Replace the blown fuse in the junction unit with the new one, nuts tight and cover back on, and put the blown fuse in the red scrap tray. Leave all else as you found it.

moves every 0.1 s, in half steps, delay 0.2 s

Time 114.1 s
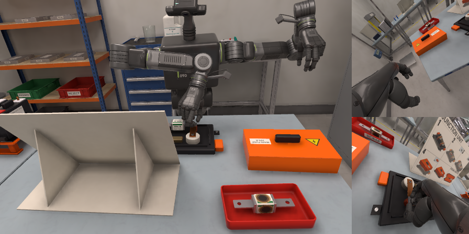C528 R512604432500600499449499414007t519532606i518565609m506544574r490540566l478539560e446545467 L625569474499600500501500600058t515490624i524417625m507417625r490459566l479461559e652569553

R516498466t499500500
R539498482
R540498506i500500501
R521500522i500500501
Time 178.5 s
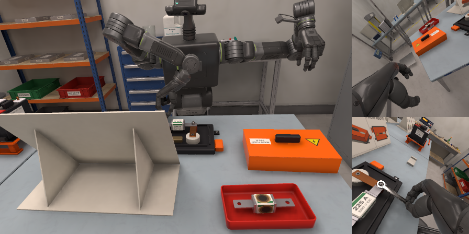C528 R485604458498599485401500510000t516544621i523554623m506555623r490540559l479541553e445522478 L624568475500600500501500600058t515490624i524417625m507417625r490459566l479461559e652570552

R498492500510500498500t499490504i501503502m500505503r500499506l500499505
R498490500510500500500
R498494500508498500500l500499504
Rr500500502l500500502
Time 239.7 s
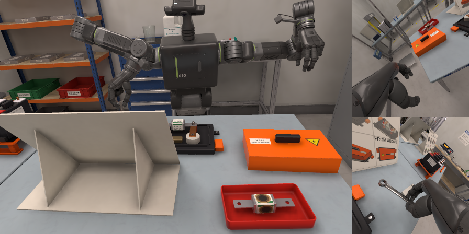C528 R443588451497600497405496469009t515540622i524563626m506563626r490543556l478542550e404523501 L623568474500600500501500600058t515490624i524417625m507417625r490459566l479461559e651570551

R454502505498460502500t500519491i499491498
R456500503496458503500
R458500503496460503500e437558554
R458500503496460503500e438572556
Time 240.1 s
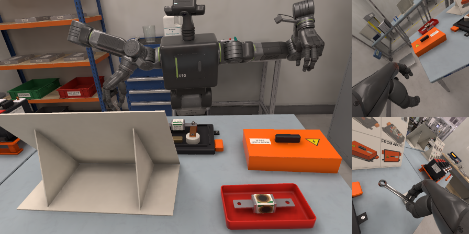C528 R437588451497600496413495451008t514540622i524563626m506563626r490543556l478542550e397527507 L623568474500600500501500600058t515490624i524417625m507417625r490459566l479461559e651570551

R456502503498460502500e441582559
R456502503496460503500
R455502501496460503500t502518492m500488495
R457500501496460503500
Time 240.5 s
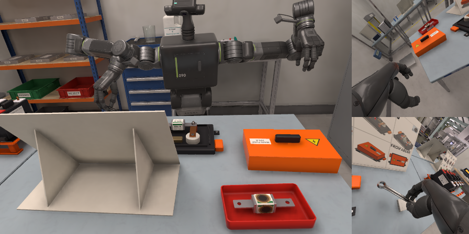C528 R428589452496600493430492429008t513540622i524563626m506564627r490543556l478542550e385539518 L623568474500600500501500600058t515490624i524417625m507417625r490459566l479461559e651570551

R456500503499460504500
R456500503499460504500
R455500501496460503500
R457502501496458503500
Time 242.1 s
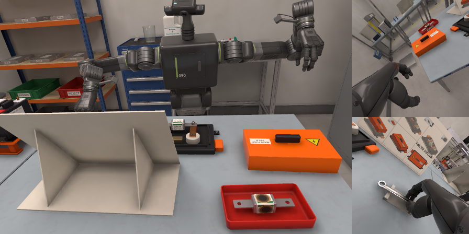C528 R408610452498599487489487401008t514540622i524563626m506564627r490543556l478542550e376575553 L623568474500600500501500600058t515490624i524417625m507417625r490459566l479461559e651570551

R500500500500500502500t501505498i500498499m500497499
Rt500499500i500501500m500501500
Ri500501500
Rt500499500i500502500m500502500
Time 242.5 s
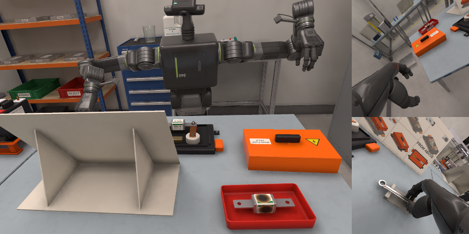C528 R408611452496599487490487401010t514539622i524564626m506564627r490543556l478542550e376575552 L623568474500600500501500600058t515490624i524417625m507417625r490459566l479461559e651570551

Rt500498500i500502500m500502500
Rt500493500i500505499m500505499r500499501l500499501
Rt500491501m500503498r500500503l501497503
R500500498t501491502i500502500m500501499r500499504l500499504
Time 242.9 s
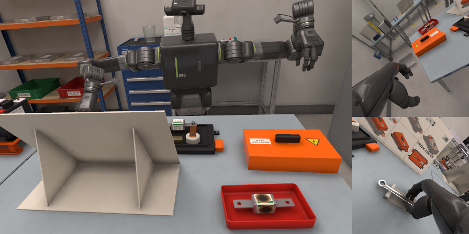C528 R408611452496599487490487401015t514537622i524566626m506567627r490543556l478542550e376575552 L623568474500600500501500600058t515490624i524417625m507417625r490459566l479461559e651570551

Rr500497504l500499503
Rt501497501m500499500r500498505l501500505
Rt500498500r500500504l501499504
Ri500499500r500501503l501500504
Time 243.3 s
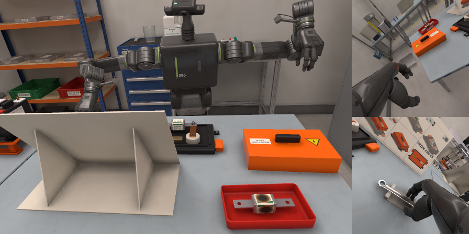C528 R408611452496599487490487401027t515527624i524569626m506569626r490540561l478540555e376575552 L623568474500600500501500600058t515490624i524417625m507417625r490459566l479461559e651570551

Rr500500502l500500502
hold
Rr500499501
hold
hold
R502498500
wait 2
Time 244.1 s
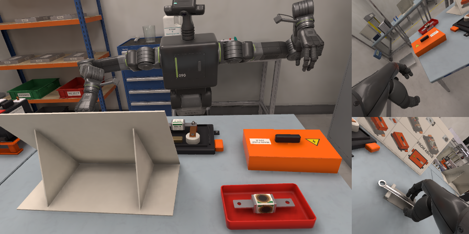C528 R408611452496599487490487401028t515525624i524568626m506569626r490540566l479539559e376575552 L623568474500600500501500600058t515490624i524417625m507417625r490459566l479461559e651570551

R500500498
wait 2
R500468500 L484504471t500494500i499506500m499505500
R500432500 L467510439500502500500t500488500i499511500m499511500
R499398504 L451516410t500496500i500501500m500501500
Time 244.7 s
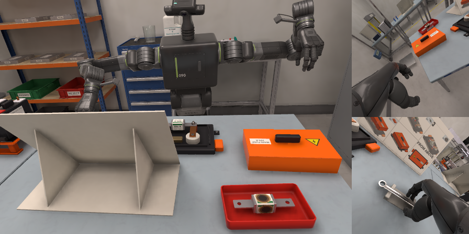C528 R408611452496599487490487401028t515525624i524568626m506569626r490540566l479539559e376575552 L623568474500600500501500600058t515490624i524417625m507417625r490459566l479461559e651570551

R496388511502498500500 L447518403500504500500t500489499i500504499m500504499r500500498l500500499
R490386533506496499500 L444518397t500498500i500505500m500504500r500501500l500500501
R485392554510492498500 L444516397498504500500t500497500i500505500m500504500
R479404576514490497500 L442516397i500499500m500499500r500500501
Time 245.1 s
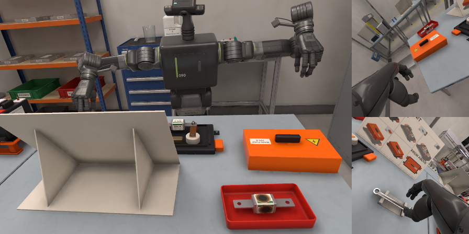C528 R408597453496599487490487401028t515525624i524568626m506569626r490540566l479539559e376572550 L616571462500600500502500600045t515482624i524422625m506423625r490459566l479461559e651564540

R476418584515490495500 L443518399498502498500t500490498i500503499m500503499r500499499l500500499e480474410
R479436578515490495500 L445518401498502498500t500499500i500502500m500502500r500499500l501500500e471474410
R484450560514492497500 L445516399498504500500t500496500i500503500m500503500r500500499l501500499e465474409
R491474535 L445516399498504500500t501490498i499506499m500506499r500500497l500500498e459484408
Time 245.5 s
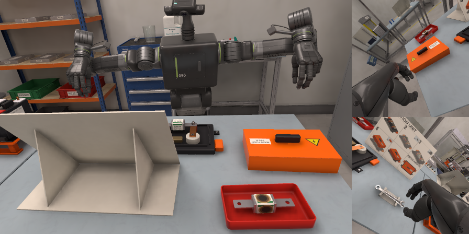C528 R405575466498600494496494400028t515525624i524568626m506569626r490540566l479539559e376572551 L604575440500600501505499600034t515476624i524427625m506427625r490460566l478461560e648558522

R497490513504498499500 L446516397t500503501i500500501m500500501r500501500l500501500e453486410
R498498502 L446516397498502500500i500498501r500500501e447486413
L447516399498502500500r500500502l500500501
L445522401498504500500m500499500
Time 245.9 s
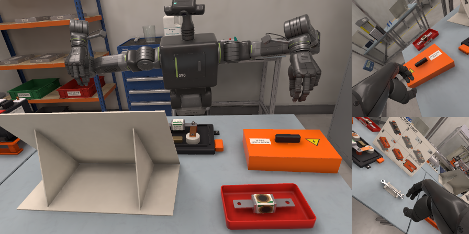C528 R402569475500600500499500400028t515525624i524568626m506569626r490540566l479539559e376573551 L593579420500600501507499600022t516469623i523432625m506432624r490460564l479461558e640554504

L448526406
L463532430498502498500
R502498502 L479532457
L492522481
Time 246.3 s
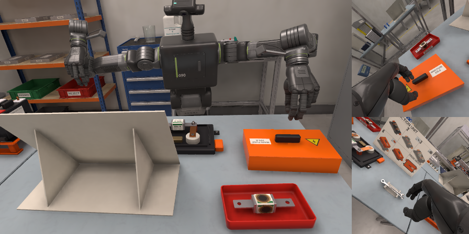C528 R402569475500600500500500400028t515525624i524568626m506569626r490540566l479539559e376572551 L583582403500600501509499600033t515477625i523429626m506429625r490460566l478461559e628553488

hold
hold
hold
hold
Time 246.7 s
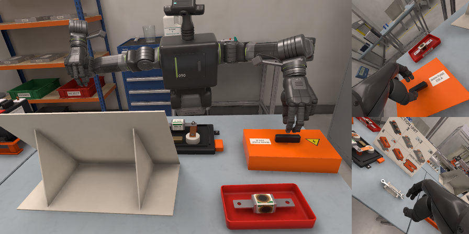C528 R402569475500600500499500400028t515525624i524568626m506569626r490540566l479539559e376572551 L578588394501600500510500600034t515477625i523429626m506429625r490460566l478461559e624555483

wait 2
R503496504 L504498501
hold
R503496504
hold
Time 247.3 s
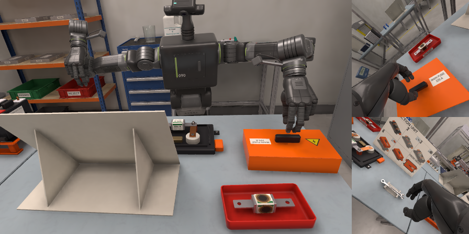C528 R402569475500600500499500400028t515525624i524568626m506569626r490540566l479539559e376572551 L579588394501600500510500600034t515477625i523429626m506429625r490460566l478461559e624555483

hold
L502514502500504502500t500499500i500501500m500501500
L502530502500508502500t500495500i500504500m500503500
L504540501t500494499i500503499m500502499
L502538502498504500500t501484496i500508498m500507498r500500498l501500499e507512505
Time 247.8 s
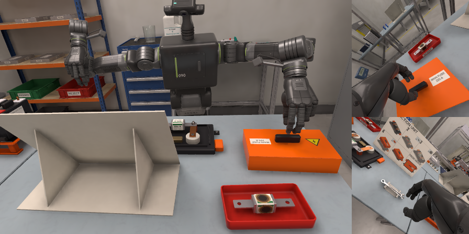C528 R402569475500600500499500400028t515525624i524568626m506569626r490540566l479539559e376572551 L579590394500600500511500599032t515477625i523430626m506429625r490460566l478461559e624556483

L502534502t500498499i500501500m500501500r500499500l501500500
L501528504t500492498i500504499m500504499r500500499l500500499
L500518502t499507502i500498501m500499501r500500501l500500501
Lt500506502
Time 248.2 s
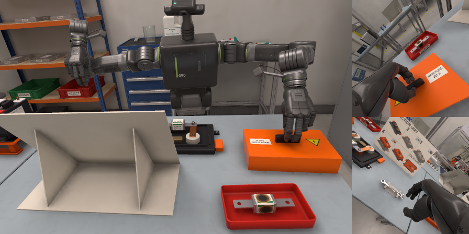C528 R402569475500600500499500400028t515525624i524568626m506569626r490540566l479539559e376572551 L579597394500600500514500599018t516468623i523435625m506434624r490460565l479461559e625558484

hold
Lt500498500i500502500m500502500
Lt500495499m500501500
Lt501485496i499507498m500506498r500500498l500500498
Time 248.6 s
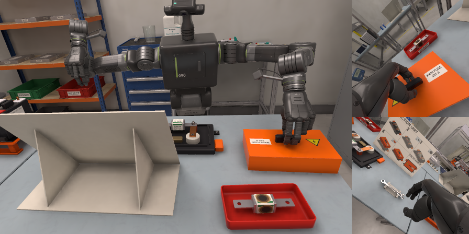C528 R402569475500600500499500400028t515525624i524568626m506569626r490540566l479539559e376572551 L579599394500600500514500599024t515472625i523434625m506434625r490460566l479461560e625560484

Lt500499500i500501500m500501500r499500500l501500500
Lt501492498i500504499m500504499r500500499l500500499
Lt501484494i499508497m500507497r500500497l500500497
Lt502478491i499511496m500510496l501500497
Lt503472486i498515494m499513494r500500497l501499497
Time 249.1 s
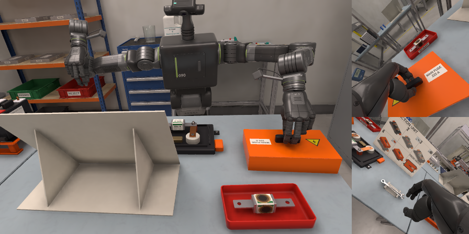C528 R402569475500600500499500400028t515525624i524568626m506569626r490540566l479539559e376572551 L579599394500600500514500599014t515466624i523437625m506437624r490460565l479461559e625560484

Lt504471486r500500497l501499498
L502488502t504471486i497517494m499514494l500500498
L503478504r500499497l500500498
L502460502l500499498
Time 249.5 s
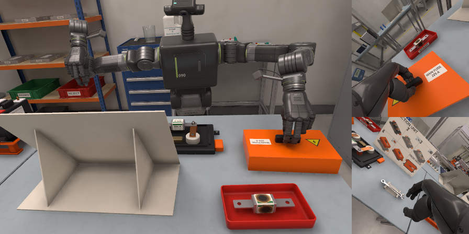C528 R402569475500600500499500400028t515525624i524568626m506569626r490540566l479539559e376572551 L579599394500600500514500599010t516463623i524438624m506438624r490460561l479460555e625560484

L500444502t503473487i498516494m499513494r500499497l500499498
L498430502t503475488i498515494m499512494r500499498l500499498
L500428502t503476490i499514495m499511495
L500434502t503477490m500511495r500499499l500499499
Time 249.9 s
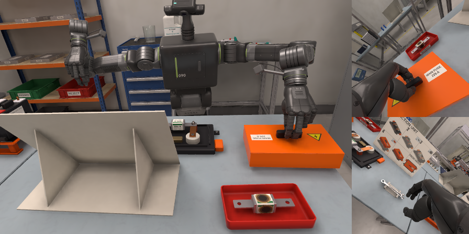C528 R402569475500600500499500400028t515525624i524568626m506569626r490540566l479539559e376572551 L579593394500600500514500599010t516463623i523438625m506438624r490459558l478459552e625558484

L502446502i498513495r500499499e489472494
L500466502t502478491
L500484502i498512496m499510496r499499499
Lt502479492
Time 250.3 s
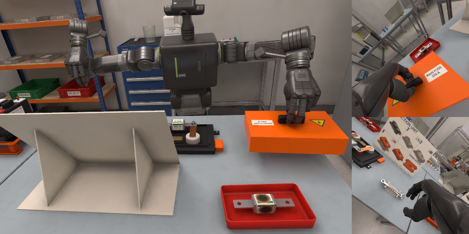C528 R402569475500600500499500400028t515525624i524568626m506569626r490540566l479539559e376572551 L579581394500600500514500599010t516464623i524439625m506438624r490458556l478458551e623553483

hold
hold
L468496515t502480492i498511496m500509496
L432494528t502481492
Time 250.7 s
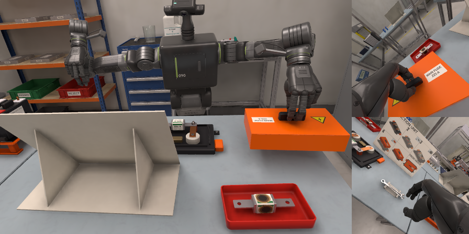C528 R402569475500600500499500400028t515525624i524568626m506569626r490540566l479539559e376572551 L579580394500600500514500599011t515464623i523438625m506438624r490457556l478458551e623552483

L398494539
L388494543i499511496e472484481
L383496544498500500500e462482475
L384496544498498500500e456480472
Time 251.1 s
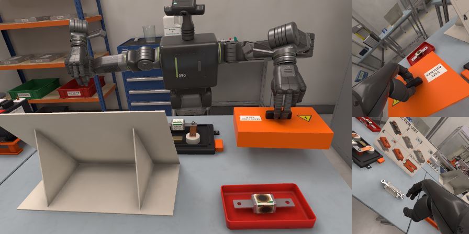C528 R402569475500600500499500400028t515525624i524568626m506569626r490540566l479539559e376572551 L568579398500600499514501599011t515464623i523438625m506438624r489457556l478458551e621551482

L384496544e447482468
L384496544e441476469
L383494546
L385496546498498500500
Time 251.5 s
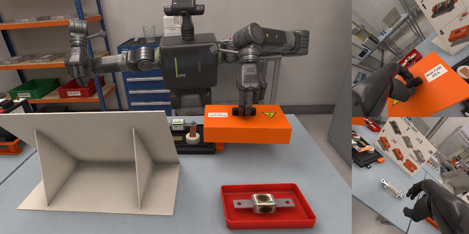C528 R402569475500600500499500400028t515525624i524568626m506569626r490540566l479539559e376573551 L548579405500600498513502599011t515464623i523439625m506438624r489457556l478458551e612547477

L387494546
L384494544
L384496544e410478478
Re499494506 L388496543498500500500
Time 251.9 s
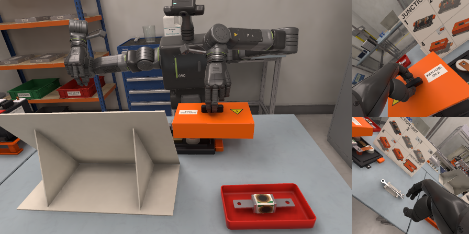C528 R402569475500600500499500400028t515525624i524568626m506569626r490540566l479539559e376573551 L522579415500600498512502599011t515464623i523439625m506438624r489457556l478458551e599543470

L408498537
L432496528
L466502515
L489498506
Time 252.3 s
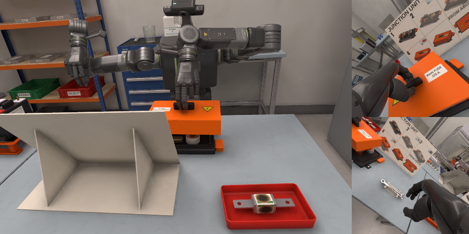C528 R402569475500600500500500400028t515525624i524568626m506569626r490540566l479539559e376572551 L500579423500600497512503599011t515464623i523439625m506438624r489457556l478458551e581539467

hold
hold
hold
L500514502500496500500
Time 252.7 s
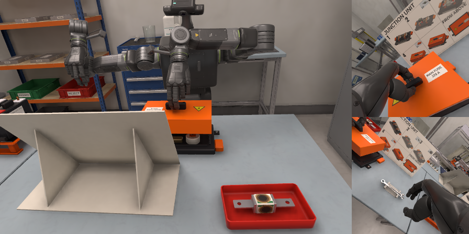C528 R402569475500600500500500400028t515525624i524568626m506569626r490540566l479539559e376572551 L496579425500600497512503599011t515464623i523439625m506438624r489457556l478458551e577539467

L500532500502492500500
L500546500
L500544500
L501538504
